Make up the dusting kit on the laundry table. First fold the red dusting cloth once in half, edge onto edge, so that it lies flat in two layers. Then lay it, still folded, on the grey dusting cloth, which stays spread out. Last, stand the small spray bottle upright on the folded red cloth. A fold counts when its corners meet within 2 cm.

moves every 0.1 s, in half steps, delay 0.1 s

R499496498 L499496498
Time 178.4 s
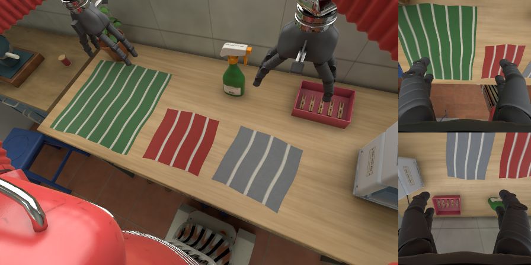C562 R540602326499600500408500540126t518426647i518574647m482574647r482426647e571556251 L418609378500600500592500460126t518574647i518426647m482426647r482574647e357563324

R494500497500496500500t500504500i500496500m500496500r500504500 L502500495500504500500t500496500i500504500m500504500r500496500
R485506497501490502500t500507500i500493500m500493500r500507500 L505506488499508498500t500493500i500507500m500507500r500492500
R467518497502480504500t500510500i500490500m500490500r500510500 L510514477500518496500t500490500i500510500m500510500r500490500
R451528497503470505500t500510500i500490500m500490500r500510500 L518524466499530494500t500489500i500511500m500511500r500490500
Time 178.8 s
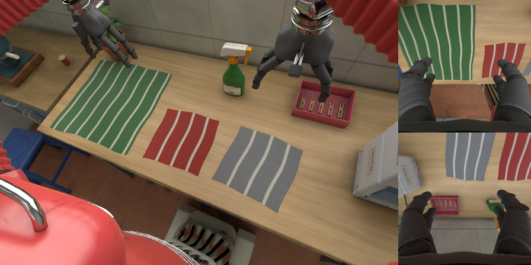C562 R535605326498600500405498530114t518435647i518565647m482565647r482435647e571557252 L420611374502600500588498452115t518565647i518435647m482435647r482565647e356564323

R439536496504462507500t500509500i500490500m500490500r500511500 L523530458499536494500t500491500i500511500m500511500r500490500
R435540496506458506500t500507500i500489500m500489500r500511500e499518516 L526534455498540492500t500493500i500511500m500511500r500489500
R433540497506458506500t500505500i500489500m500489500r500511500e496516518 L526534455498540492500t500495500i500511500m500511500r500489500
R432540495506458506500t500505500i500489500m500489500r500511500e495520521 L523536454500540491500t500495500i500511500m500511500r500489500
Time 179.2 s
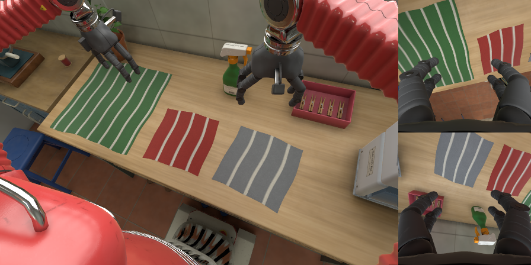C562 R523612326494600502400494505095t518443647i518554647m482554647r482446647e571561256 L425618367506600498573494432094t518557647i518446647m482446647r482554647e353568323

R432542495506456508500t500506500i500489500m500489500r500511500e494524523 L525538453500542491500t500494500i500511500m500511500r500489500
R435542496508456507500t500507500i500489500m500489500r500511500 L526536455500540491500t500493500i500511500m500511500r500489500
R432544495508456507500t500508500i500489500m500489500r500511500 L526538455501540488500t500492500i500512500m500512500r500489500
R434544494507458505500t500509500i500489500m500489500r500511500 L524538456501540488500t500491500i500511500m500511500r500489500
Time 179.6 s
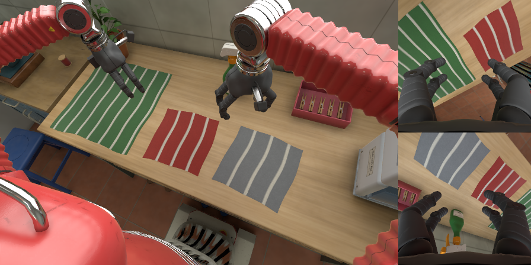C562 R509622325488599505404490473074t518451647i518541647m482541647r482459647e570566260 L430626357511599496549491413074t518549647i518459647m482459647r482541647e350572323

R434546494509458504500t500509500i500495500m500495500r500505500 L522540457502542490500t500491500i500505500m500505500r500495500e491516500
R435548496510458506500t500509500i500495500m500495500r500505500 L523542458503542489500t500491500i500504500m500504500r500495500
R437548497510458506500t500509500 L523542458503540489500t500491500
R437550497510456506500t500505500e486528525 L521544459503540489500t500495500
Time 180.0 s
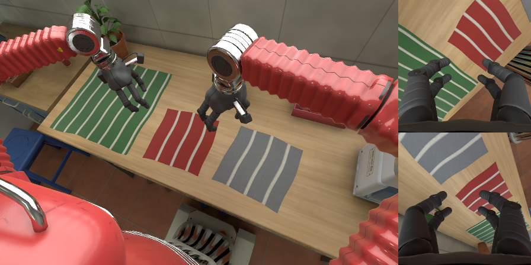C562 R495632325483598506417489445056t518462647i518534647m482534647r482466647e567573267 L435635348517598494520490403056t518538647i518466647m482466647r482535647e348576324

R442550497512458505500t500505500 L519546463503540489500t500499500
R444552496512460505500t500505499i500492498m500492498r500507498 L520548465505540488500t500495499i500509498m500509498r500491498
R448556496514460504500t500502500i500499500m500499500r500500499 L517550468505538488500t500498500i500501500m500501500r500499500
R452560496514458504500r500499500 L515552472508538489500t500495499i500505499m500505499r500495499
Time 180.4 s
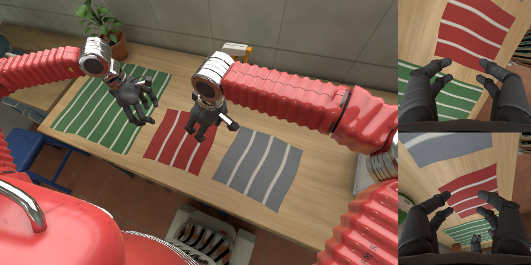C562 R483644325478597509438493422046t518468647i518530646m482530646r482470646e563580272 L440646341522597491491493401046t518533646i518471646m482471646r482529646e348581325

R460562496513460502500t500499500 L512552476508538489500t500500501i500496501m500496501r500504501e497522504
R471558497511466503500i500502500m500502500 L509548482506534490500t500501500e499516503
R483546498510474502500 L504538491504526491500t500501500
R494530497507482501500 L500524496502516495500
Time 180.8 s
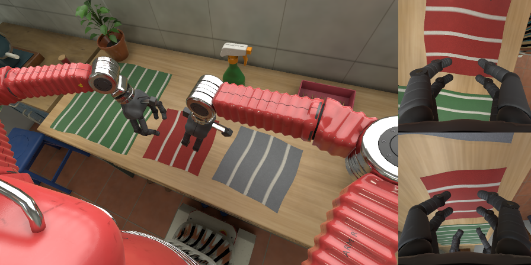C562 R477657324473596510461499408050t518467647i518533647m482533647r482467647e562588275 L442657338527596489466499406050t518533647i518467647m482467647r482533647e347586325

R496514497 L499510498503508496500
hold
R499498498500500500500
hold
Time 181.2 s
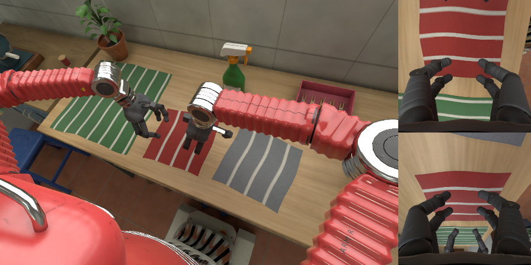C562 R477658324473596511464500407050t518467647i518533647m482533647r482467647e562590276 L442658338528596490464500407050t518533646i518467647m482467647r482533647e347587325

hold
hold
hold
R501494497 L499494498
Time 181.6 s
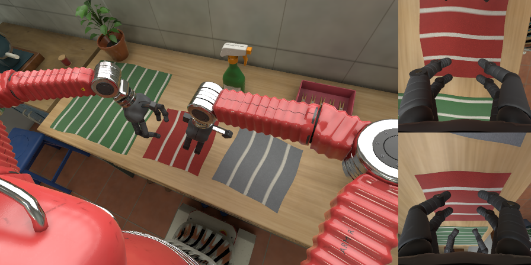C562 R477658324473596511464500407050t518467647i518533647m482533647r482467647e562590276 L442658338528596490464500407050t518533646i518467647m482467647r482533647e347587325

hold
hold
hold
R500516500e500502500 L502516499
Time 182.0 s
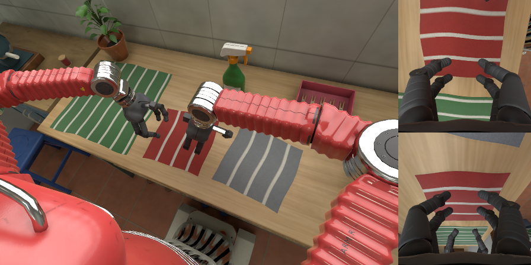C562 R477658324473596511464500407050t518467647i518533647m482533647r482467647e562590275 L442658338528596490464500407050t518533646i518467647m482467647r482533647e347586325

R501534502 L503534501498502501500
R501542502 L504544503
R501540502 L501542502
R500528500 L500526500
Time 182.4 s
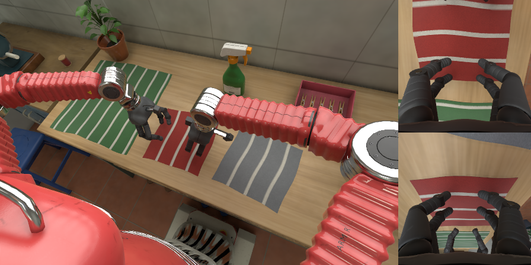C562 R477666325473596510463500407050t518467647i518533647m482533647r482467647e561593276 L442666338527596488463499407050t518533646i518467647m482467647r482533647e349589327

R499514498 L499512498
R499502498501500502500 L499504498
hold
hold
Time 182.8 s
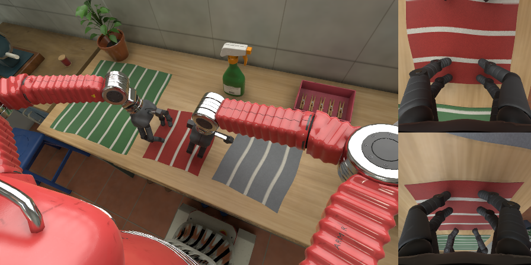C562 R477668325472595511464500407050t518467647i518533647m482533647r482467647e562595276 L442668338527596488463499407050t518533646i518467647m482467647r482533647e349590327

hold
R499498498 L499498498
R499500498 L499500498
hold
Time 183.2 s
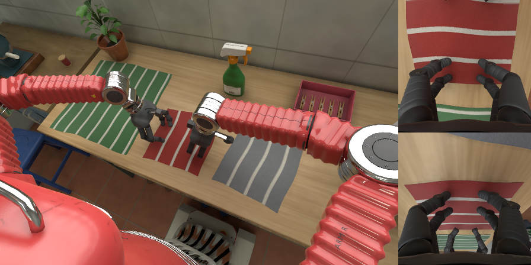C562 R477668325472595511464500407050t518467647i518533647m482533647r482467647e562595276 L442669338527596489463499407050t518533646i518467647m482467647r482533647e349590327

hold
L502498499
hold
hold
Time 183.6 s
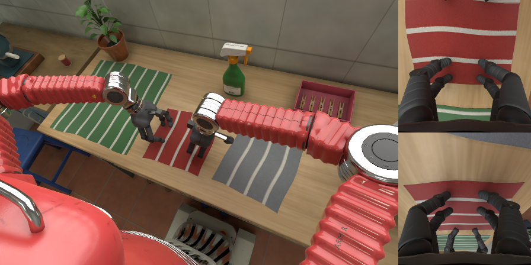C562 R477669325472595511464500407050t518467647i518533647m482533647r482467647e562595276 L443669338527596489463499407050t518533646i518467647m482467647r482533647e349590327

R499500498 L499498498
L499500498
hold
hold
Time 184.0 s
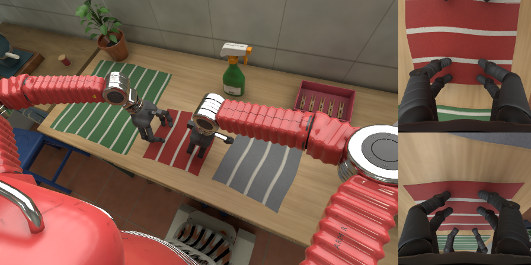C562 R477669325472595511464500407050t518467647i518533647m482533647r482467647e562595276 L443669338527596489463499407050t518533646i518467647m482467647r482533647e349590327

Rt500503500i500497500m500496500r500504500 Lt500497500i500504500m500504500r500496500
Rt500505500i500495500m500495500r500505500 Lt500495500i500505500m500505500r500495500
R500498500m500495500r500505500 Li500505500r500495500
Rt500505500i500495500m500495500r500505500 Lt500495500i500506500m500505500r500494500
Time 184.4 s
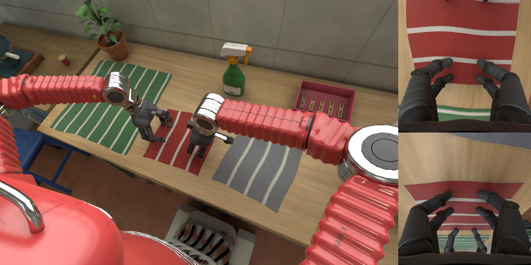C562 R477669325472595511464500407043t518471647i518530647m482529647r482471647e562595276 L443669338527596489463499407042t518529646i518471647m482470647r482530647e349590327

Rt500505500i500495500m500495500r500505500 Lt500495500i500506500m500506500r500494500
Rt500505500i500495500m500495500r500505500 Lt500495500i500506500r500494500
Rt500505500i500495500m500495500r500505500 Lt500495500i500506500m500506500r500494500
Rt500505500i500495500m500495500r500505500 Lt500495500i500506500m500506500r500494500
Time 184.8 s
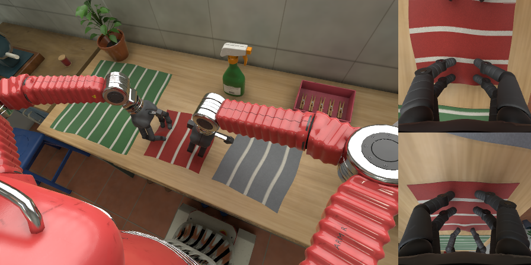C562 R477669325472595511464500407033t518476647i518525647m482524647r482476647e562595276 L443669338527596489463499407029t518523646i518477647m482475647r482524647e349590327

Rt500505500i500495500m500495500r500505500 Lt500495500i500506500m500506500r500494500
Rt500505500i500495500m500495500r500505500 Lt500495500i500506500m500506500r500494500
Rt500505500i500495500m500495500r500505500 Lt500495500i500506500m500506500r500494500
Rt500505500i500495500m500495500r500505500 Lt500495500i500506500m500506500r500494500
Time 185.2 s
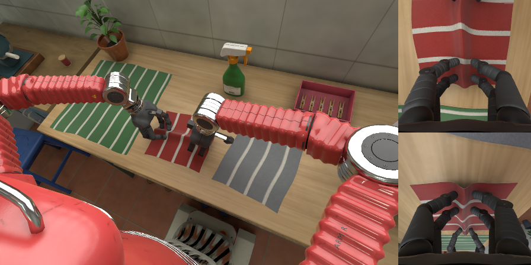C562 R477669325472595511464500407022t518482647i518520647m482518647r482482647e562595276 L443669338527596489463499407016t518517646i518484647m482481647r482518647e349590327

Rt500505500i500495500m500495500r500505500 Lt500495500i500506500m500506500r500494500
Rt500505500i500495500m500495500r500505500 Lt500495501i500506500m500506500r500494500
Rt500505500i500495500m500495500r500505500 Lt500495501i500506500m500506500r500494500
Rt500505500i500495500m500495500r500505500 Lt500495500i500506500m500506500r500494500
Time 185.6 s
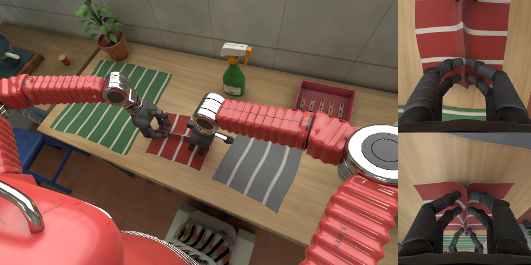C562 R477669325472595511464500407011t518488647i518515647m482512647r482488647e562595276 L443669338527596489463499407004t518511647i518491647m482488647r482512647e349590328

Rt500505500i500494500m500494500r500505500 Lt500494500i500506500m500506500r500494500
Rt500505500i500494500m500494500r500506500 Lt500493499i500507499m500506500r500494500
Rt500505500i500494500m500494500r500506500 Lt500493499i500508499m500506500r500494500
Rt500505500i500494500m500494500r500506500 Lt500496498i500504498m500507499r500493499
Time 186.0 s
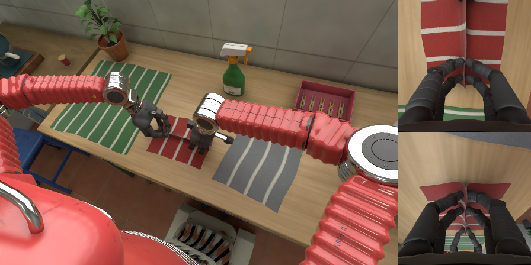C562 R477669325472595511464500407002t518493647i518511647m482508648r482491648e562595276 L443669338527596489463499407001t518509649i518492649m482491648r482509648e349590327

Rt500506500i500493500m500492499r500508499 Lt500494497i500507497m500505498r500495498
Rt500505499i500497499 Lt500489495i500513494m500510495r500490495
Rt500507497i500491496m500489495r500511495 Lt500488495i500515494m500513494r500488494
Rt500510495i500485494m500484493r500516493
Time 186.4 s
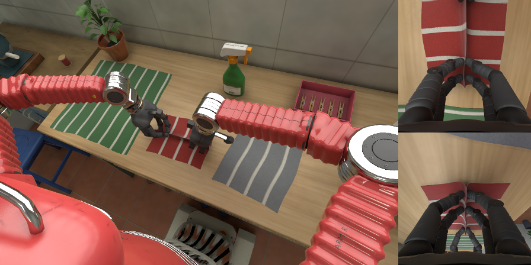C562 R477668325472596511464500407001t518494648i518511648m482508649r482492649e562595276 L443669338527596489463500407000t518508648i518492648m482492648r482508648e349590328

Lr500488495
hold
hold
R500498500 L498496501502500499500
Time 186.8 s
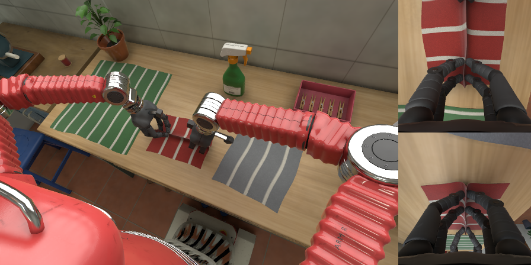C562 R477668325472595511464500407000t518494648i518510648m482508649r482492649e562595276 L443669338527596489463500407000t518509648i518492648m482492648r482508648e349590328

R502492504502500499500 L499490503
R502478508505500497500 L504478507504500498500m500512495
R504466512505500497500 L506466511506500499500
R504464512505500497500 L504464512506500499500
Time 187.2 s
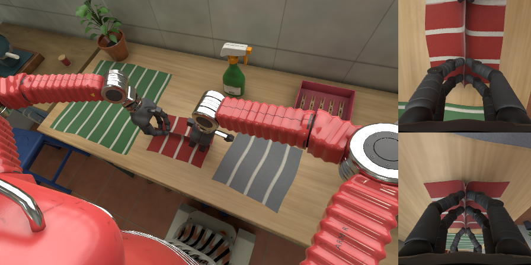C562 R478665326474596513464503407000t518494648i518510648m482508649r482492649e562593276 L443665340528596491463502407000t519509648i518492648m482492648r482508648e349589327

R506468511505500497500 L504468512505500497500
R503480505 L504480507
L501490502
hold
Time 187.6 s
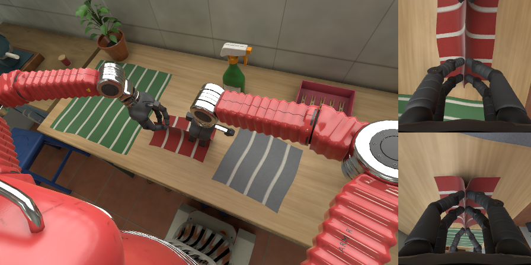C562 R479661328475596515464505407000t518494648i518510648m482508649r482492649e562591276 L444661342529595494463505407000t519509648i518492649m482492648r482508648e349588327

hold
R501478506504500500500e501480497 L503480505504500498500
R506458515508500498500e500470496 L505460513508500498500e503484496
R509440522512500496500 L509440520510500497500e500474496
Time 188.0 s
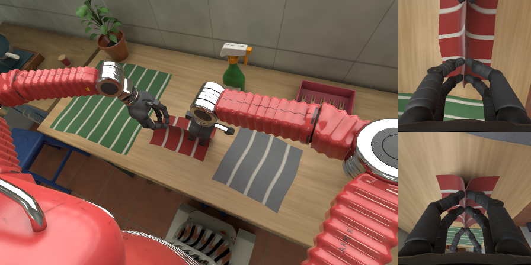C562 R479656330475595518464509407000t518494648i518510648m482508649r482492649e562588275 L445656344530595497463509407000t519509648i518492649m482492648r482508648e348587326

R509438522511500494500 L509436520512500496500
R504454512515500494500 L504456512515500494500
R497484495517500493500 L497484495517500493500
R490518472515500494500 L490518472515500494500
